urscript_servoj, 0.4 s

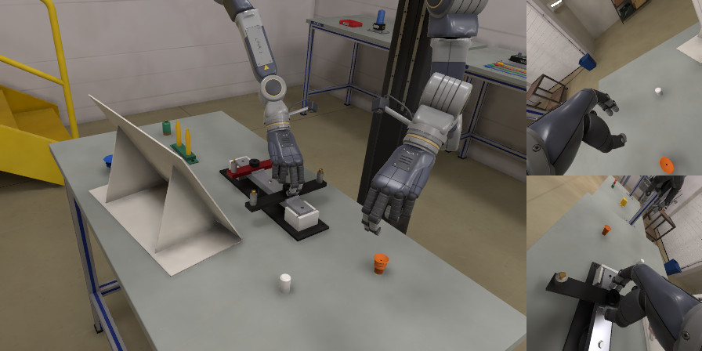R joints 2 83 -141 85 18 -9 76, 377 71 80, 0 -1 -100, 23 97 -1, 37, tips 15 21 124, 24 73 125, 6 73 125, -10 41 66, -21 40 59. L joints 71 12 -37 109 18 -82 -15, 421 397 195, 0 0 -100, -97 -24 0, 44, tips 15 -17 124, 23 -76 126, 6 -76 125, -10 -40 66, -21 -39 59. Torso joints 770. Base. Camera 962 792 635, -50 -71 -50, -83 55 5
servoj([0.0350, 1.4496, -2.4522, 1.4907, 0.3155, -0.1509, 1.3319]) # right
rq_move(157) # right
set_thumb([0.015, 0.021, 0.124]) # right
set_index([0.024, 0.073, 0.125]) # right
set_middle([0.006, 0.073, 0.125]) # right
set_ring([-0.010, 0.041, 0.066]) # right
set_little([-0.021, 0.040, 0.059]) # right
servoj([1.2344, 0.2086, -0.6438, 1.9006, 0.3183, -1.4392, -0.2561]) # left
rq_move(138) # left
set_thumb([0.015, -0.017, 0.124]) # left
set_index([0.023, -0.076, 0.126]) # left
set_middle([0.006, -0.076, 0.125]) # left
set_ring([-0.010, -0.040, 0.066]) # left
set_little([-0.021, -0.039, 0.059]) # left
set_torso([0.770])
set_base([0.000, 0.000, 0.0000])

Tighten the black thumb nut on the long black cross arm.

servoj([-0.1002, 1.4188, -2.4232, 1.0515, -0.2470, 0.7423, 1.2253]) # right
rq_move(156) # right
set_thumb([0.016, 0.021, 0.124]) # right
set_little([-0.021, 0.039, 0.060]) # right
servoj([1.2573, 0.2108, -0.6704, 1.9005, 0.3212, -1.4363, -0.2512]) # left
rq_move(137) # left
set_thumb([0.015, -0.018, 0.124]) # left
set_index([0.024, -0.077, 0.126]) # left
set_middle([0.006, -0.077, 0.125]) # left
set_little([-0.021, -0.039, 0.058]) # left
